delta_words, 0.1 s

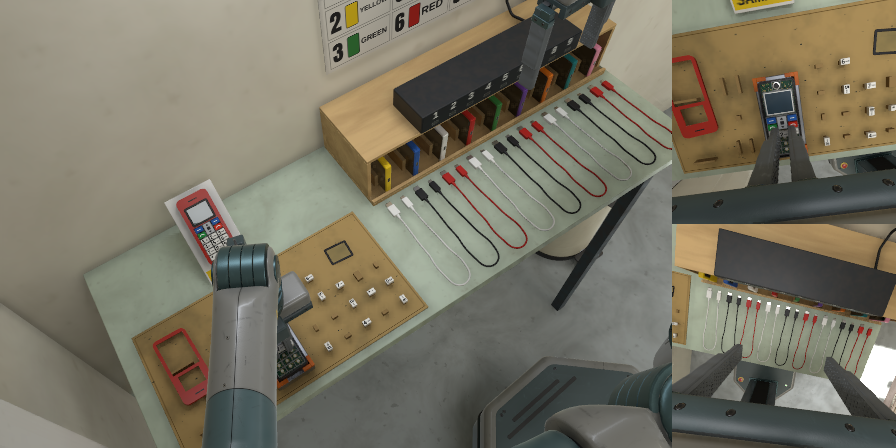R 305 629 679, 0 100 0, 80 0 60, 128. L -151 861 307, 0 100 0, 85 0 53, 13. Base. Camera 904, -6 85 53, 100 7 0

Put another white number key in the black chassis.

R right 0 tipaway 0 L away 1 tipaway 0 open 15 B500500500
